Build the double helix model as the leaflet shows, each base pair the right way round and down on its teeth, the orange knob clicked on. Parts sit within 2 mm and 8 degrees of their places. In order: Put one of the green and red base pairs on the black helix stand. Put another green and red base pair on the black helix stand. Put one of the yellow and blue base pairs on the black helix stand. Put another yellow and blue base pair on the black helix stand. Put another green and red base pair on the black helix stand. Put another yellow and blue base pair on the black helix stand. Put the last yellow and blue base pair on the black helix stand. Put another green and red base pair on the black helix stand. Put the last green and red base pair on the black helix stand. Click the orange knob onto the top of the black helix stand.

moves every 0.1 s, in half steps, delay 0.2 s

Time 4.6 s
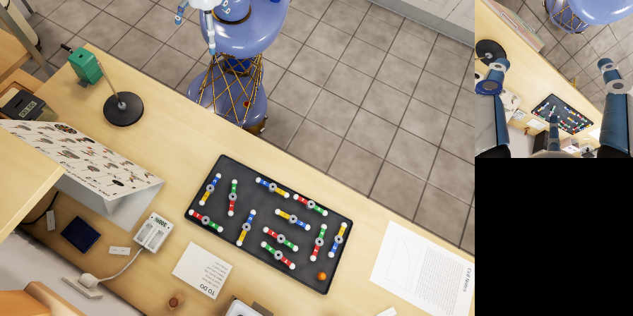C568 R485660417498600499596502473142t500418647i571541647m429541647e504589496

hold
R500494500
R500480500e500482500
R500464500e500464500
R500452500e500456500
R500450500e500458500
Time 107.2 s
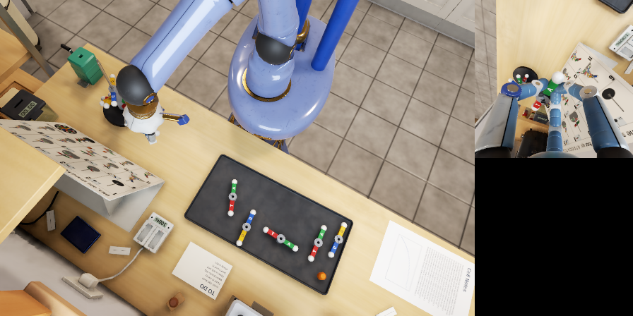C568 R447674348485598517442505419007t500482646i506506643m495507643e516577380

R440446573502504499500
R437450572502506499500
R433458573
R429466578502504499500
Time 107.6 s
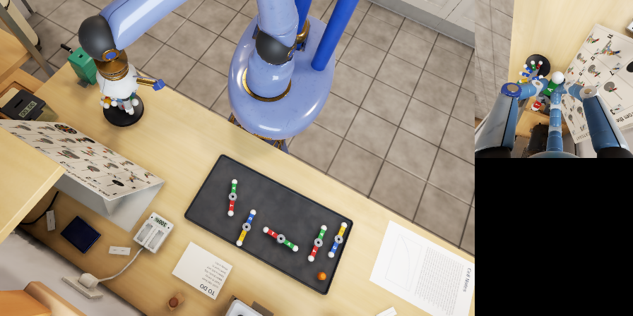C568 R434663364487598517439506421007t500482646i506506643m495507643e513577384

R430476579502504499500
R432490578503504501500t500514493i490491492m511490491
R441502570503502501500t500516493i488490491m513489490
R454510557t500518491i485489489m515487488
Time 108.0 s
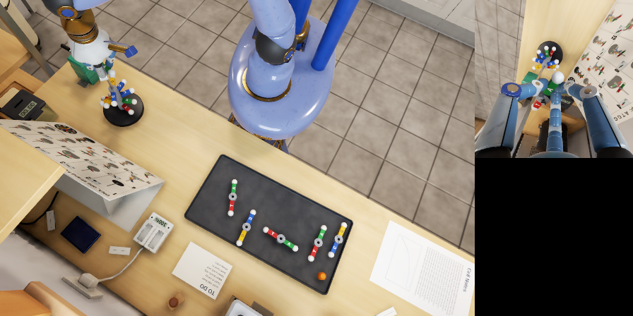C568 R419657380489598518437508423007t500482646i506506643m495507643e504580384

R469514540t500520490i483488487m517486486
R483516521t500518491i485489489m515487488
R491514508t500514494i490492493m511490492
hold
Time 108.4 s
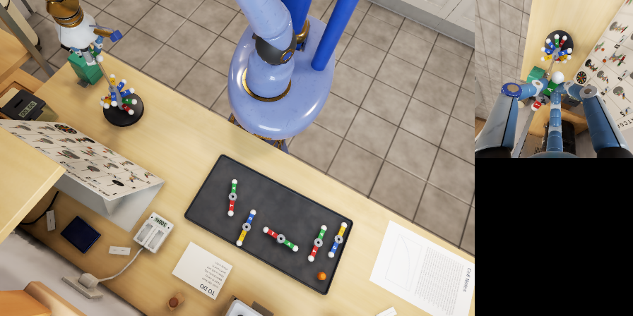C568 R412660389490598519437508423007t500482646i506506643m495507643e498582384

Rt500514493
hold
hold
hold
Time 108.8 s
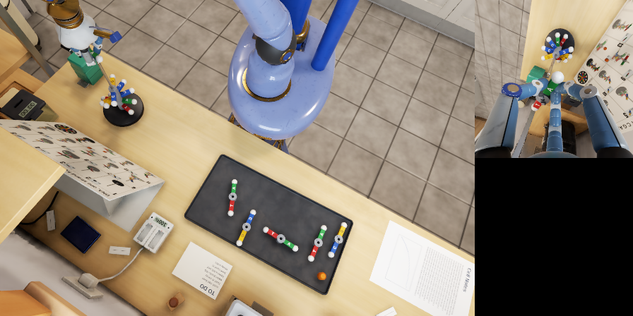C568 R411661390489598519437508423008t500482646i506506643m495507644e497583384

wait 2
R506506498503502501500
R512512497504504499500
R515518497504504499500
R513522498
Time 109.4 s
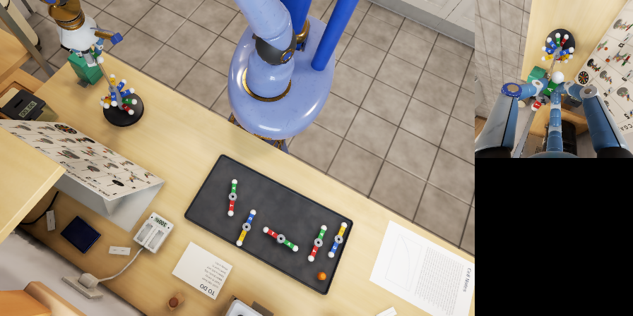C568 R412662390489597521436509424008t500482646i506506643m495507644e498582383

R511522498503502501500
R505520497
R501520497
R499518498
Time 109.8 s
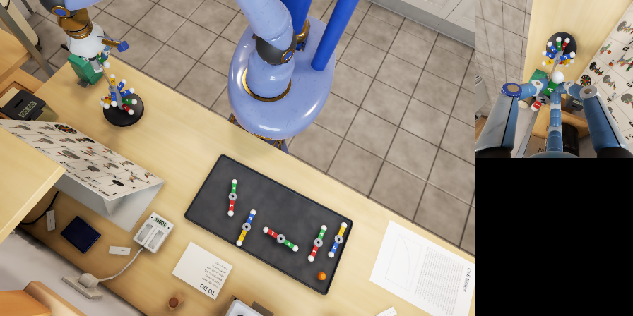C568 R414667389489597523434511425008t500482646i506506643m495507644e499582382

R502516499
R503514498
R502510499
R500508500
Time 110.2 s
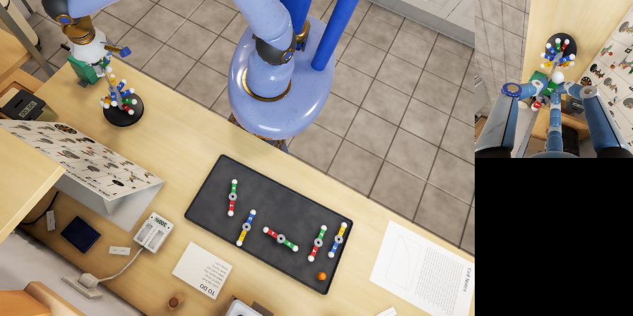C568 R415671389490597523434511425008t500482646i506506643m495507644e498583382

R500508500
R498508501
R498508501
R498510501
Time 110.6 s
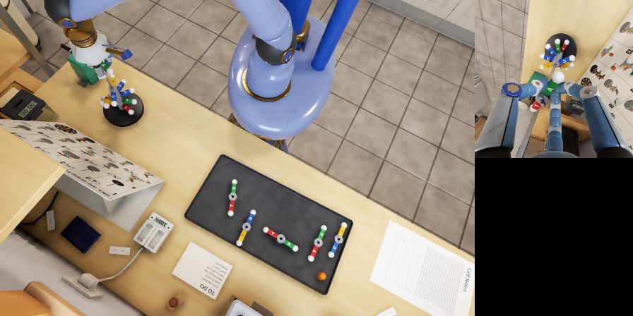C568 R415672389489597523434511425008t500482646i506506643m495506644e497583381

hold
hold
hold
hold
